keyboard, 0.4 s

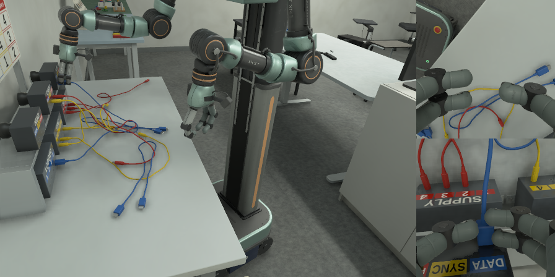R -513 423 1023, -21 96 -15, 31 -8 -95, 8, tips 0 -15 130, 12 7 131, -12 13 131. L -11 409 672, -8 100 -4, -54 -7 -84, 24, tips 0 21 129, 12 -20 131, -12 -20 130. Base. Camera 580, 2 53 85, 100 -5 0

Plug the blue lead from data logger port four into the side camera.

R> a1 x8
